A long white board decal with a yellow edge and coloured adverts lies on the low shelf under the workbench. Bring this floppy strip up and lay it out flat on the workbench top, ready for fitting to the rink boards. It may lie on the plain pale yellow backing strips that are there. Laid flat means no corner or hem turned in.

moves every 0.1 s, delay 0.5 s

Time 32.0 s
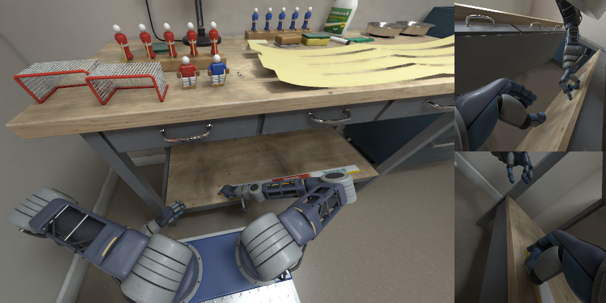C547 R490702347463592514413460530001t518537567i511566608m505537563r491534556e598627319 L446683324556556561462583459024t513481604i517444606m504444605r490444602e372607293 E490548

Lt500495500i500507500m500505500r500505500
Lt500495500m500505500r500505500
Lt499495500m500505500r500505500
Lt499495500
Lt500495500e493504484
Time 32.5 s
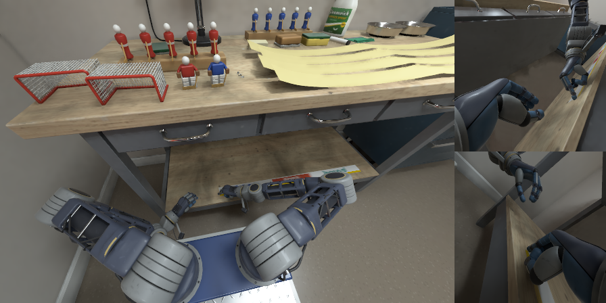C547 R490702347463592514413460530001t518537567i511566608m505537563r491534556e598627319 L455685335550556566467583455009t513474605i517453606m504452605r490451602e374615297 E490548

Lt500494500e487511465
Lt501491497i500505498m500503499e486515456
Lt502480491i499512495m500506497e488516454
Lt503476488i498515493m500507496e491518454
Lt505468480i497521489m501510494e495520455
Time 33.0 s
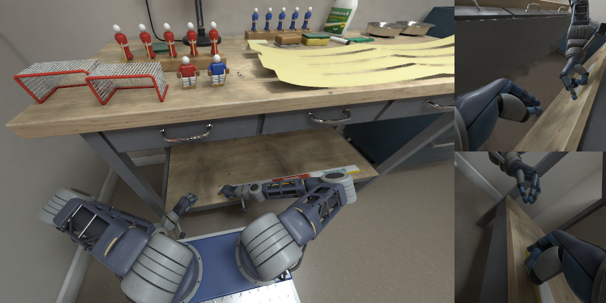C547 R490702347463592514413460530001t518537567i511566608m505537563r491534556e598627319 L455685335550556566466583455000t512468605i518458605m504458606r490458602e373616295 E490548

R507516502 Lt506471482i496519490m501509495e498521456
Lt503490495i498507496m501503498e501522456
Lt503487493i498509495m500505497e504523458
Lt505473482i497517490m500510494e507523461
Lt506474483i497517491e506516474
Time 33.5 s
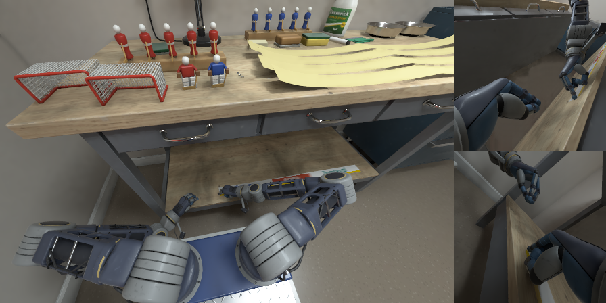C547 R490702347463592514413460530001t518537567i511566608m505537563r491534556e598627319 L455685335550556566466583455000t511459602i519461605m503460605r490458602e367625271 E490548

Lt505477485i496514492m502509495
Lt506483488i498514492m501505497
Lt506484489i498514492
hold
hold
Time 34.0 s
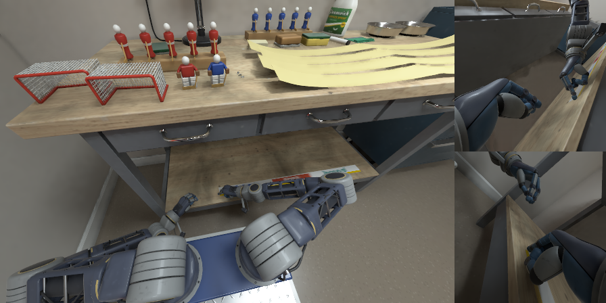C547 R490702347463592514413460530001t518537567i511566608m505537563r491534556e598627319 L455685335550556566466583455000t511450598i518464603m503463602r490458602e369637250 E490548

L504501507500497500500m500501500
L510502516501493500500e510529496
R506516502 L518502527501489500500e515541507
L524503535501486500500e516543527
L523504533501487500500e514535538
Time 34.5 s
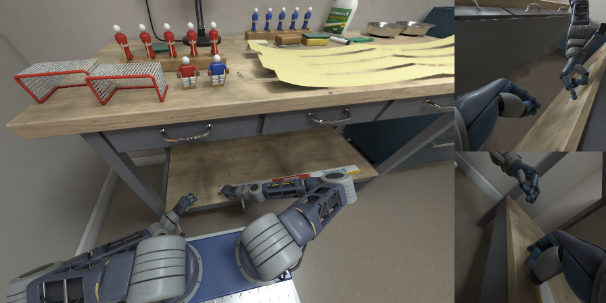C547 R490702347463592514413460530001t518537567i511566608m505537563r491534556e598627319 L455685335550556566466583455000t513450598i518463603m504466600r490458602e369637250 E490548

L517504526500490500500e511522536
L509502515500494500500e507511523
L504501505e503504509
Le501501502
hold
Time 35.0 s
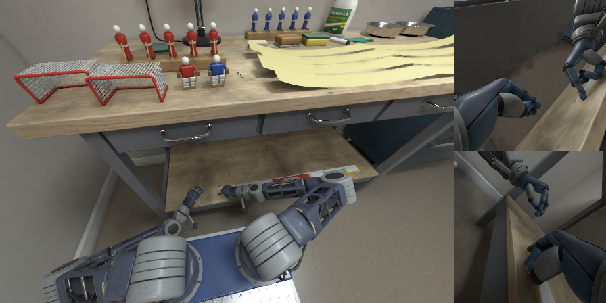C548 R491700345463592514413460530001t518537567i511566608m505537563r491534556e598625317 L464685347537555575476584451000t513450598i518463603m504467600r490458602e376653257 E490548

hold
R507516502
R507517502
R508517502
L500499500
R508516502
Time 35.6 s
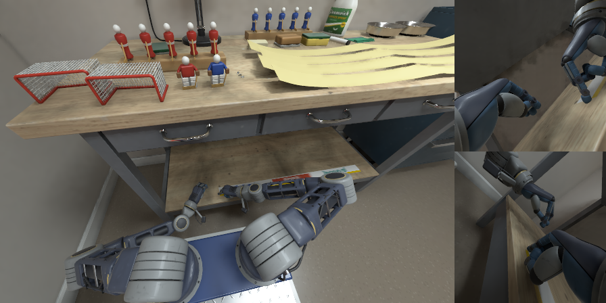C547 R490702347463592514413460530001t518537567i511566608m505537563r491534556e598627319 L466688353532555577478584450000t513450598i518463603m504467600r490458602e378658265 E490548

R508516502i510449483
R508516502
R508516502
R508516502
R509516502
hold
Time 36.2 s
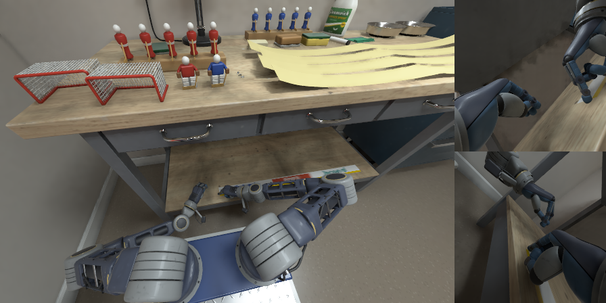C547 R491703347463592514413460530003t518537567i510568608m505537563r491534556e598627318 L466687353532555577478584450000t513450598i518463603m504467600r490458602e378658265 E490548

R508516502
R508516502
R508516502
hold
hold
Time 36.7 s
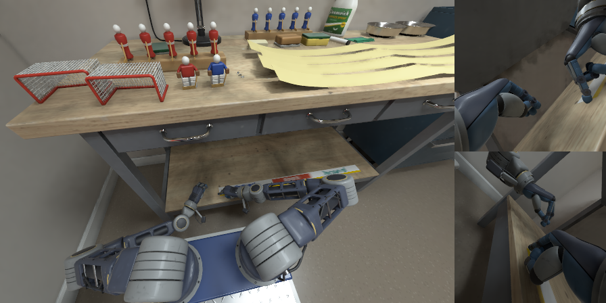C547 R491703347463592514413460530004t518537567i510572608m505537563r491534556e599628318 L466687353532555577478584450000t513450598i518463603m504467600r490458602e378658265 E490548

R507515503
R507516503
R508516502
hold
R508516503
hold
R508516503t500499501
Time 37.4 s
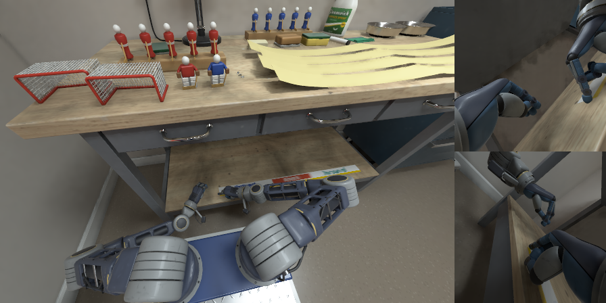C547 R492703347462592514413460530006t518537567i510574607m505537563r491534556e599628317 L466687353532555577478584450000t513450598i518463603m504467600r490458602e378658265 E490548

R508516502
R509516502t500498501
hold
R509516502
R509517502t500497502
hold
R510516502t500496502
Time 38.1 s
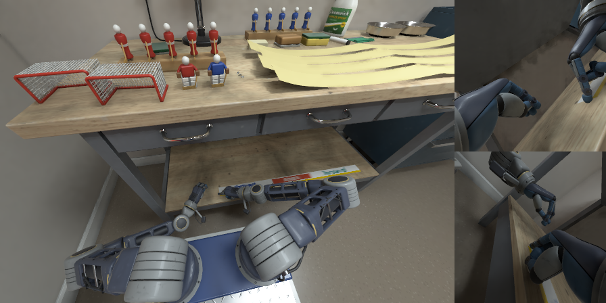C547 R493704346463592514413460530006t518539567i510578607m505537562r491534556e600628316 L466687353532555577478584450000t513450598i518463603m504467600r490458602e378658265 E490548

hold
hold
R507513503t500495503
R505510503
R503507504t500494503
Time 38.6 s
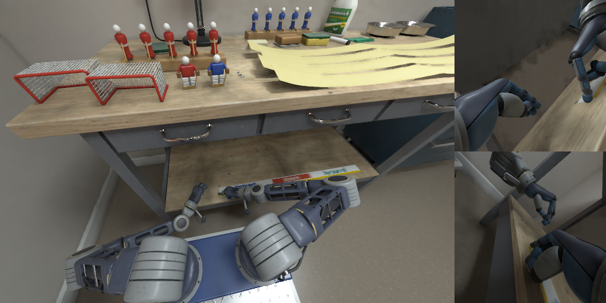C547 R493704346463592513413461530006t518539566i510580606m505537562r491534556e600627316 L466687353533555577478584450000t513450598i518463603m504467600r490458602e378658265 E490548

R501503505
R499500506
R497497506t499500500
R497495505t499502499
R498494504i509456482
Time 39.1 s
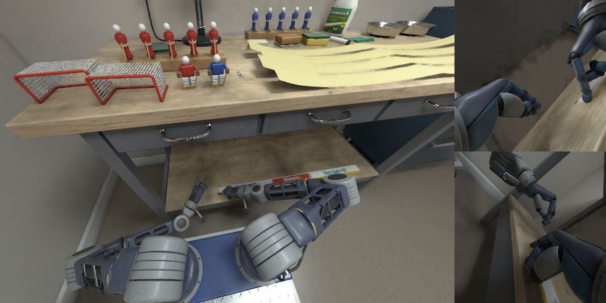C547 R493703346464592513413462530008t518537568i510577607m505537562r491534556e599626318 L466687353533555577478584450000t513450598i518463603m504467600r490458602e378658265 E490548

R499492502t500502499
R499492501i508472482
R497494500i500499499
Ri498509505
Ri498510506
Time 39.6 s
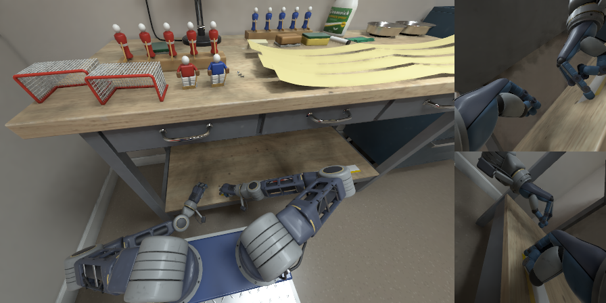C547 R489700349466593513412463532000t517536568i514541605m505537562r491534556e595621324 L466687353533555577478584450000t513450598i518463603m504467600r490458602e378658265 E490548

Ri498509505
Ri499506503
hold
Rt507511507i501507502
R500499500i501507502
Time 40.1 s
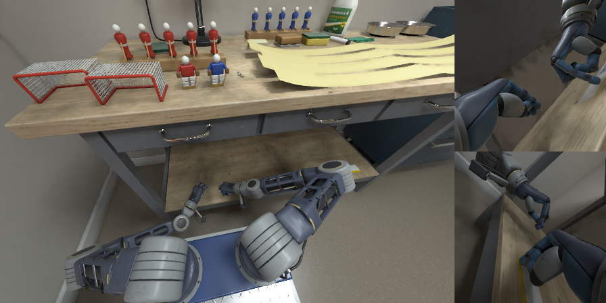C547 R489698349467593512412464532000t517537568i516533601m505537562r491534556e595618326 L466687353532555577478584450000t513450598i518463603m504467600r490458602e378658265 E490548

Rt508505510i501507502
Rt509488515i501507501
R500500500t510481515i501507501
Rt511482513
Rt513480509i500507500
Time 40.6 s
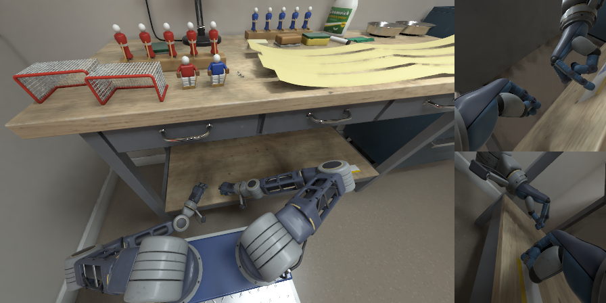C547 R489698349467593513412464532000t522544573i516542605m505537562r491534556e595618326 L466687353532555577478584450000t513450598i518463603m504467600r490458602e378658265 E490548

Rt513483506i500507500
Rt513482503i500507500
Rt511483501i500510500
Rt510483500i500510500
Rt509484497i500510500
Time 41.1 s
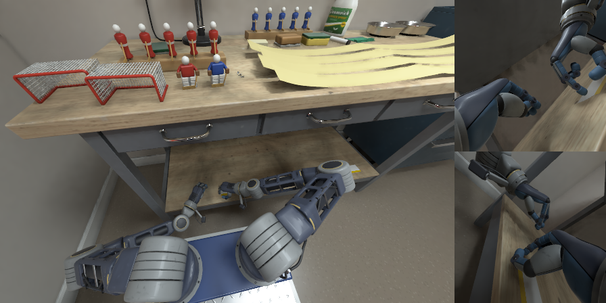C547 R489698349467593513412464532006t537525592i517552606m505537562r491534556e595618326 L466687353532555577478584450000t513450598i518463603m504467600r490458602e378658265 E490548

Rt509485495i501511499
Rt508493496i501509499
Rt507489493
Rt508487488
Rt510488486
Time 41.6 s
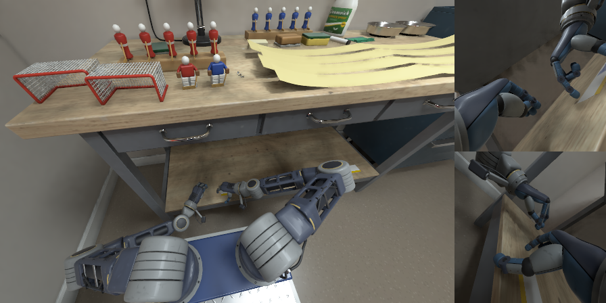C547 R489698349467593513412464532040t554499595i517566606m505537562r491534556e595618326 L466687353532555577478584450000t513450598i518463603m504467600r490458602e378658265 E490548

Rt510494487
Rt510499489
Rt510499487
Rt509502490
Rt509503490
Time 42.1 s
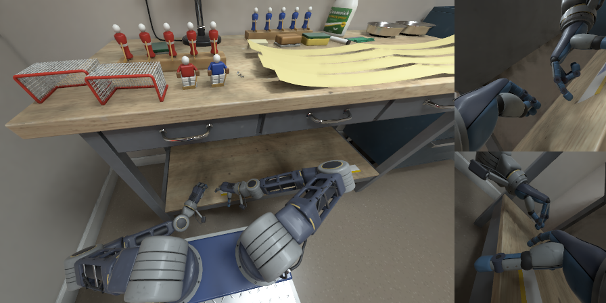C547 R489698349467593513412464532061t570482581i518575605m505537562r491534556e595618326 L466687353532555577478584450000t513450598i518463603m504467600r490458602e378658265 E490548

Rt507503492
Rt507504490
Rt508504487
Rt507504488
R501500500t505503491
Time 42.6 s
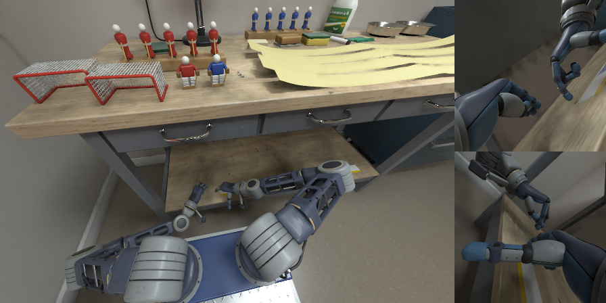C547 R489698349467593513412464532061t583482566i518575605m505537562r491534556e595618326 L466687353532555577478584450000t513450598i518463603m504467600r490458602e378658265 E490548

R502502501t505505489
R503505502t505506488
R505508503t505505489
R505508503500499500500t503504491
R504506502t502503490
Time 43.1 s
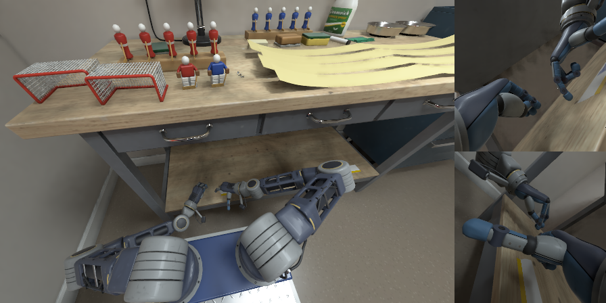C547 R489698349467593512412464532054t594489550i518575605m505537562r491534556e595618326 L466687353532555577478584450000t513450598i518463603m504467600r490458602e378658265 E490548

R502503501t502502487
R501501500
hold
Rt500499498
hold
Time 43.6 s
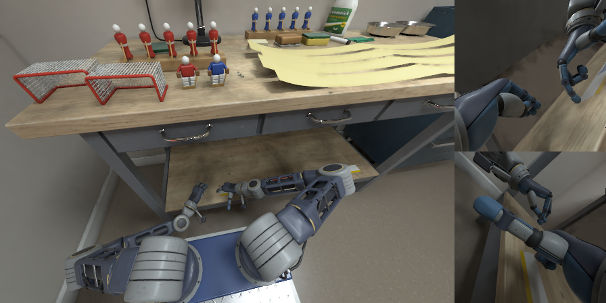C547 R491701350466593512412464531045t601498535i518575605m505537562r491534556e596621324 L466687353532555577478584450000t513450598i518463603m504467600r490458602e378658265 E490548

R500501500
R500504500
R500506500
R500506500
R500508500
R500508500i499496501
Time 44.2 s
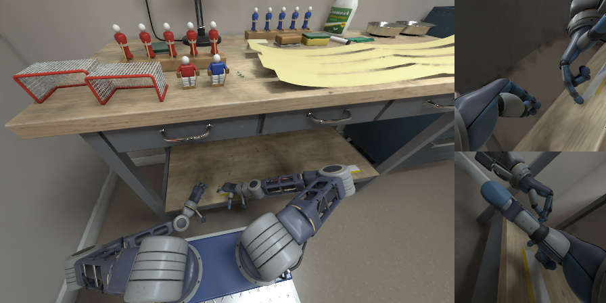C547 R491702351467593512412464531041t603502527i518575605m505537562r491534556e596622324 L466687353532555577478584450000t513450598i518463603m504467600r490458602e378658265 E490548

Ri499491502
R499507500i499491502
Ri500489502
hold
hold
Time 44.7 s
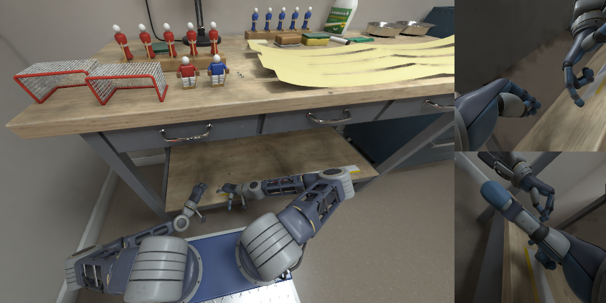C547 R491704351465593512413463531043t603502527i518580604m505537562r491534556e597626322 L466688353532555577478584450000t513450598i518463603m504467600r490458602e378658265 E490548

hold
R501508500
hold
R501508500
R502508500
hold
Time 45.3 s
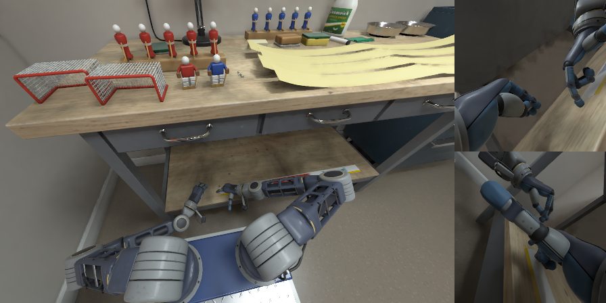C547 R491704351464592513413462531043t603502527i517580605m505537562r491534556e597627321 L466688353532555577478584450000t513450598i518463603m504467600r490458602e378658265 E490548

R502508500
R502508499
R502508499
R502508499
R503508499
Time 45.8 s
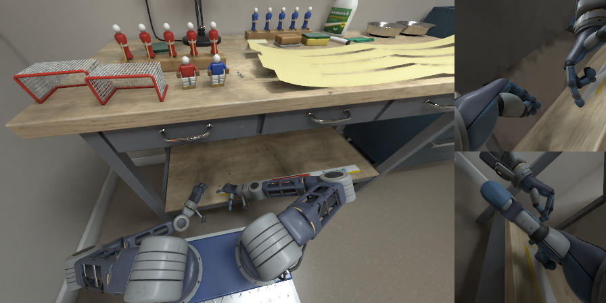C547 R492704350464592513413462531044t603502527i517582605m505537562r491534556e597627320 L466688353532555577478584450000t513450598i518463603m504467600r490458602e378658265 E490548

R503508499
R503508500
R503508500
R503508499
R503508499
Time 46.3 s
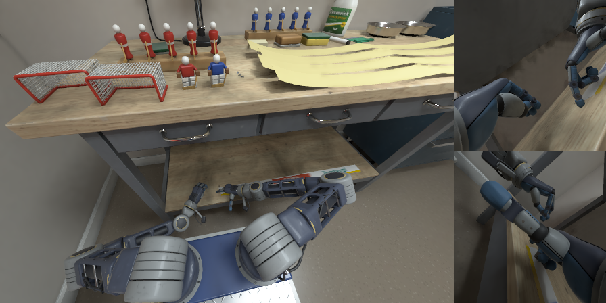C547 R492705350464592513413462531046t603502527i517585604m505537562r491534556e598627319 L466687353532555577478584450000t513450598i518463603m504467600r490458602e378658265 E490548

hold
hold
R500503500
R498497501
R497492501i500482503
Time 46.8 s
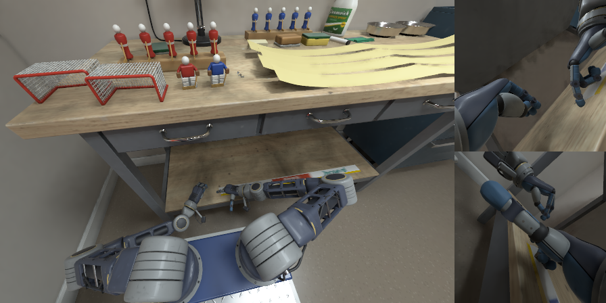C547 R493705350464592513413462531048t603502527i517588603m505537562r491534556e598628318 L466687353532555577478584450000t513450598i518463603m504467600r490458602e378658265 E490548

R497489501i500487502
R498492501
R499496500i500497501
hold
hold
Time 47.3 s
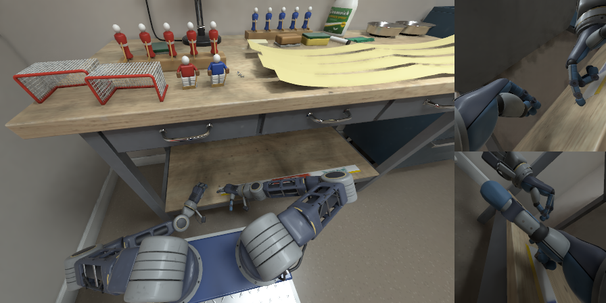C547 R492703350465593512412463531041t603502527i518576606m505537562r491534556e597624321 L466687353533555577478584450000t513450598i518463603m504467600r490458602e378658265 E490548

Ri500503499
Ri500514498
Ri501515498
Ri502515497
Ri502512496
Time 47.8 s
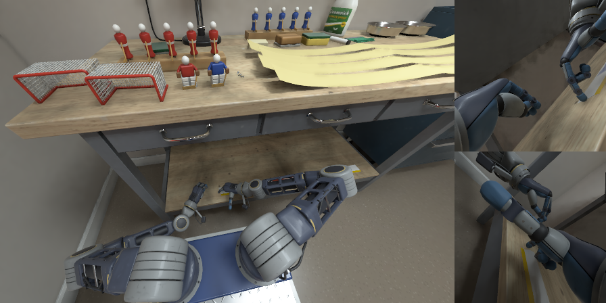C547 R492701350466593512412464531039t603502527i517571607m505537562r491534556e596621323 L466687353532555577478584450000t513450598i518463603m504467600r490458602e378658265 E490548

Ri502509496
Ri501509496
Ri501510495
Ri501510494
Ri501508495
Ri501508494
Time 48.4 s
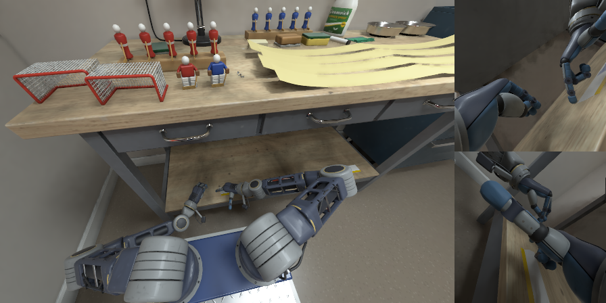C547 R492701350467593512412464531049t603502527i519591603m505537562r491534556e596621323 L466687353532555577478584450000t513450598i518463603m504467600r490458602e378658265 E490548

Ri501509493
Ri501509493
Ri501509492e502505496
Ri501507493e503509493
Ri500504495e505508492
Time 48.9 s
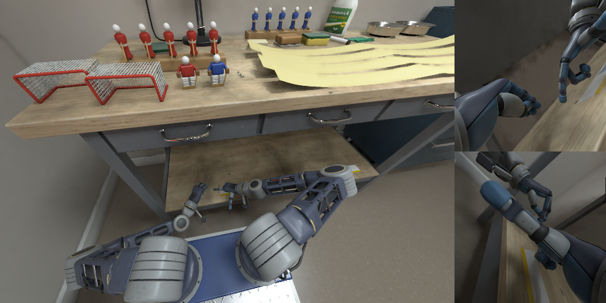C547 R492701350467593512412464531057t603502527i521606595m505537562r491534556e596621323 L466687353532555577478584450000t513450598i518463603m504467600r490458602e378658265 E490548

Ri500504495e503509493
Ri500504495
Ri501504495e503510492
Ri501504495
Ri501504495e504510491
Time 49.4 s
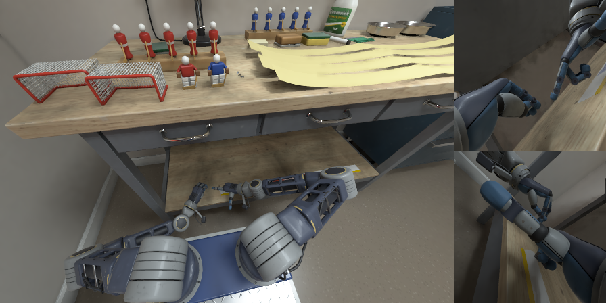C547 R492701350467593512412464532062t603502527i522617586m505537562r491534556e598624320 L466687353532555577478584450000t513450598i518463603m504467600r490458602e378658265 E490548

hold
Re502510492
Re503512490
Re503513489
Re502513490
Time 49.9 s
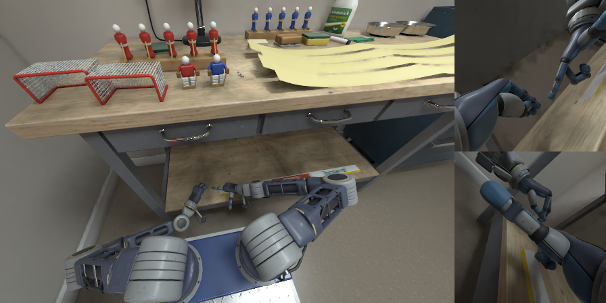C547 R492701350467593512412464531063t603502527i523620583m505537562r491534556e599628317 L466687353532555577478584450000t513450598i518463603m504467600r490458602e378658265 E490548

Ri500501499e502512490
hold
hold
hold
R504501499499500497500
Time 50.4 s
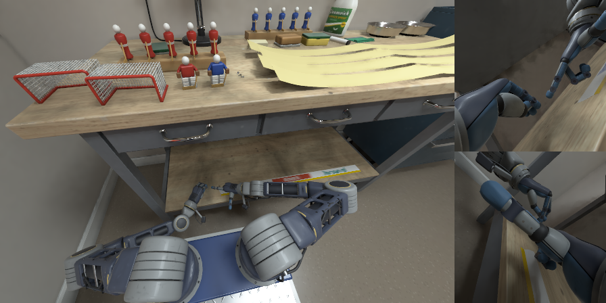C547 R492701350466593512412464532064t603502527i523622580m505537562r491534556e600634312 L466688353532555577478584450000t513450598i518463603m504467600r490458602e378658265 E490548

R509502498498500494500e501485507
R515504496497500490500e500475512
R518505495496500488500e498470515
R516504496496501489500i500499500e497473514
R511503498497500491500e496481512
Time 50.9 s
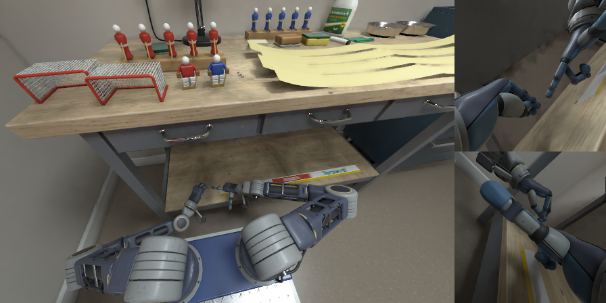C547 R492702350467594512412465532065t603502527i523622580m505537562r491534556e601635311 L466688353532555577478584450000t513450598i518463603m504467600r490458602e378658265 E490548

R506501499498500495500i500499501e497490507
Re499495503
hold
hold
R500498499499500497500
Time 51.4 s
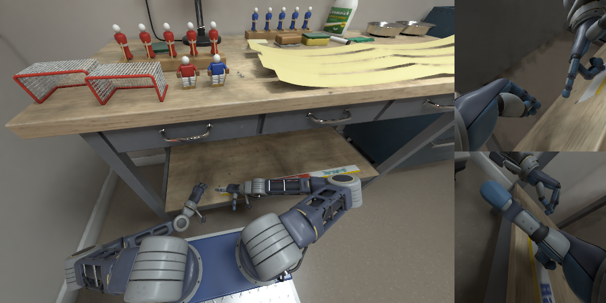C547 R501704348486599505407485534064t603502527i523621580m505537562r491534556e600622317 L466687353532555577478584450000t513450598i518463603m504467600r490458602e378658265 E490548

R501497499498500494500e492486514
R501495500497500491500e486473524
R501494500496500489500e478467530
R501494500496500487500e473464532
R501495500496500487500e472467529
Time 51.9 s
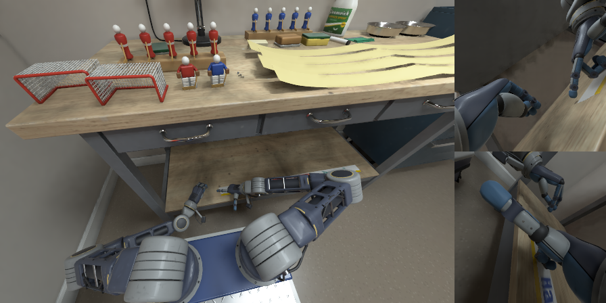C547 R502705348488599504407487534064t603502527i523621581m505537562r491534556e599621319 L466688353532555577478584450000t513450598i518463603m504467600r490458602e378658265 E490548

R501495499496500489500e476474522
R501495499497500492500
hold
hold
hold
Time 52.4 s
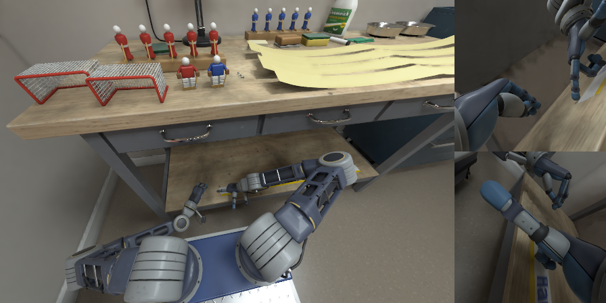C548 R503701346507600498406507534064t603502527i523621581m505537562r491534556e589602331 L467686351533555577478584450000t513450598i518463603m504467600r490458602e378656263 E490548

Re503504498
Re509515493
Re517525487
Re517530485
Re516532484
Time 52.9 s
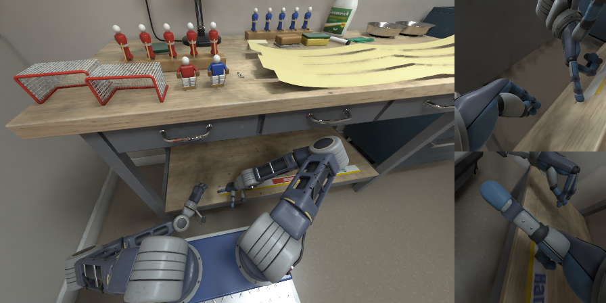C548 R504699345516598494408517534064t603502527i523621581m505537562r491534556e584597334 L467685351533555577478584450000t513450598i518463603m504467600r490458602e378656263 E490548

Re515533483
Re509524488
R500499500
hold
hold
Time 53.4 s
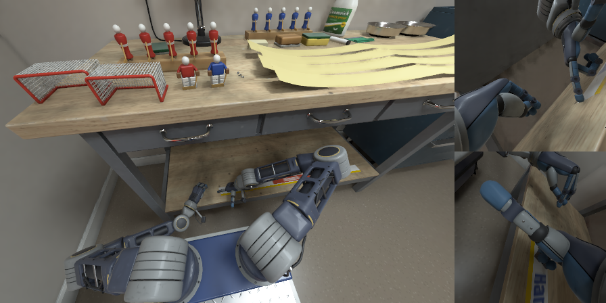C547 R503701348516598494407517534064t603502527i523621581m505537562r491534556e591612330 L466688353532555577478584450000t513450598i518463603m504467600r490458602e378658265 E490548

hold
hold
R500501500
hold
R500501500
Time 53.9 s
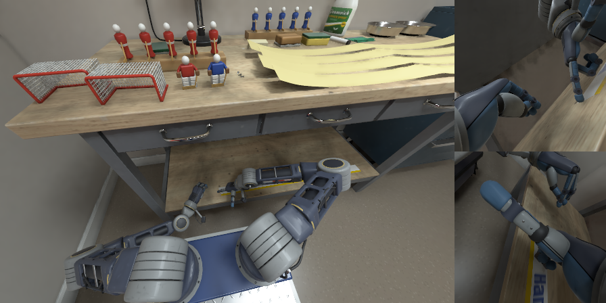C547 R503701348516599494407517534064t603502527i523621581m505537562r491534556e593618327 L466687353533555577478584450000t513450598i518463603m504467600r490458602e378658265 E490548

R500502500
hold
R500501499i499499501
R500502499i499498502
hold
Ri500496504
Ri500496505
